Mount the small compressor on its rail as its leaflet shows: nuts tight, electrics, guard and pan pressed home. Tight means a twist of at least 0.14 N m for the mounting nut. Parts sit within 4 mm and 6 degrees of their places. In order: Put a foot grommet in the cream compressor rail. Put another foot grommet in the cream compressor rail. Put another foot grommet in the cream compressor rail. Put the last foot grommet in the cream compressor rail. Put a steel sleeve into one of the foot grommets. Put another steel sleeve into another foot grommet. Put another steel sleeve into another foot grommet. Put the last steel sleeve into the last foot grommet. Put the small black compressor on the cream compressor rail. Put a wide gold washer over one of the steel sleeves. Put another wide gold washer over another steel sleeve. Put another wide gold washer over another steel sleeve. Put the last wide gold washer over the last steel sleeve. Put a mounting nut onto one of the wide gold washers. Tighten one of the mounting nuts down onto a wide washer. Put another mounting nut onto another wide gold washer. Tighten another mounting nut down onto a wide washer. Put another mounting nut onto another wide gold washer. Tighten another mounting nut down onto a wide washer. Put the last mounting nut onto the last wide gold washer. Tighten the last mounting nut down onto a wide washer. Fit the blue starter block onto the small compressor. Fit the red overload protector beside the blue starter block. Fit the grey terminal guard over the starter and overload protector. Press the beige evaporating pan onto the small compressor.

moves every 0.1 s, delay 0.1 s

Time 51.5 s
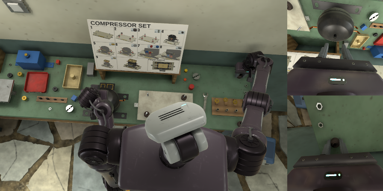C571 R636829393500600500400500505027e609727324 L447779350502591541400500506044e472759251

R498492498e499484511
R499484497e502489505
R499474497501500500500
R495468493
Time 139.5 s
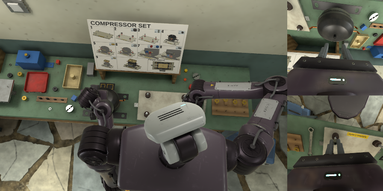C571 R553812332499600500402499480011e619708326 L446779350502591540400500506044e471759251

R500502499
R500502499
R500502499
R500502499
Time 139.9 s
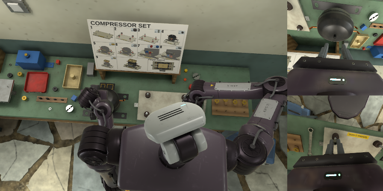C571 R553813332499600500402499480011e619709326 L446779350502591540400500506044e471759251

hold
hold
hold
R500501499
R500503498
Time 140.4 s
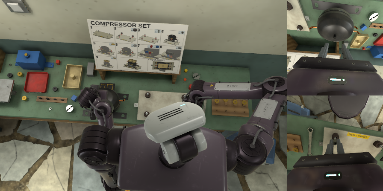C571 R553813332499600500402499480011e619709326 L446779350502591540400500506044e471759251

R500505498
R500506498
R500505498
R500504498
